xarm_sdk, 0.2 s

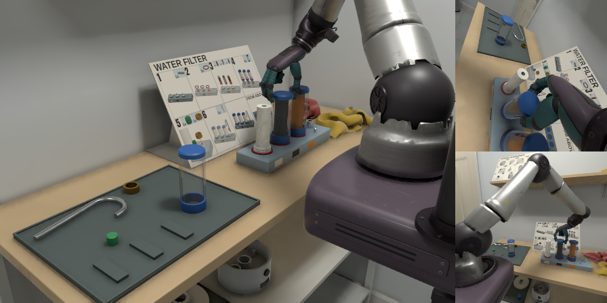R 485 -296 176, 0 0 -100, 53 85 0, 53, tips 14 11 124, 24 79 126, 6 79 125, -9 40 66, -22 39 60. Base. Camera -124 648 484, 60 -70 -39, -76 -65 0
arm.set_servo_cartesian([485.3, -296.5, 175.7, -179.9, 0.1, 148.1])
arm.set_gripper_position(470)
arm.move_thumb(14.5, 10.7, 124.4)
arm.move_index(23.8, 79.0, 125.8)
arm.move_middle(6.2, 78.6, 125.3)
arm.move_ring(-9.5, 40.1, 66.0)
arm.move_little(-21.6, 38.8, 59.9)
base.move(0.0, 0.0, 0.0)

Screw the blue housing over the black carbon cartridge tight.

arm.set_servo_cartesian([485.0, -297.3, 176.0, -179.9, 0.1, 127.5])
arm.set_gripper_position(303)
arm.move_thumb(17.5, 44.4, 117.4)
arm.move_index(22.3, 64.3, 123.2)
arm.move_middle(5.7, 62.0, 121.3)
arm.move_ring(-9.5, 40.1, 63.6)
arm.move_little(-20.7, 38.8, 57.9)
